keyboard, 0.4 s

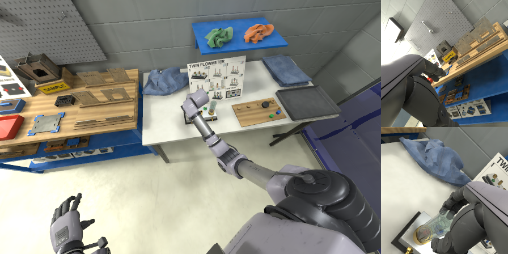R 4 661 493, 2 100 0, -28 1 96, 44, tips 15 18 124, 23 76 126, 5 76 125, -11 40 66, -27 38 59. L -422 598 -54, -35 88 33, 49 47 -73, 96, tips 15 12 123, 26 -105 124, 5 -106 125, -16 -106 122, -40 -102 103. Base. Head -39 62. Camera 1614, 0 88 47, 100 0 0

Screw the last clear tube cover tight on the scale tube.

R> d1 r1 w1 q46
